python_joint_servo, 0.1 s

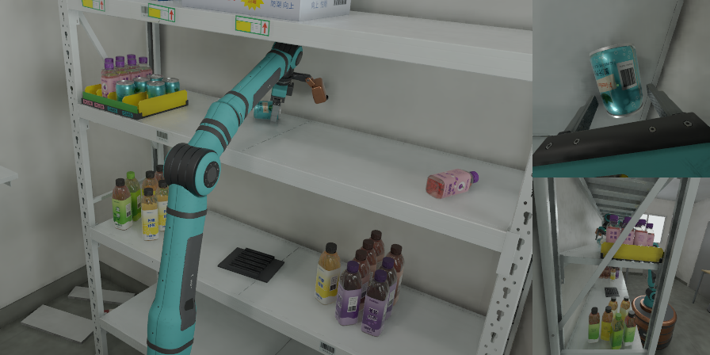R joints 6 7 64 16 93 68, 746 -15 546, 29 24 -93, 90 27 35, 86. Base. Camera -874 -625 1043, 85 33 -40, 38 -92 5
arm.servo_j([0.110, 0.124, 1.109, 0.271, 1.630, 1.192])
arm.gripper.move(0.086)
base.move(0.000, 0.000, 0.000)

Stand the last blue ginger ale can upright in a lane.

arm.servo_j([0.106, 0.125, 1.112, 0.264, 1.630, 1.194])
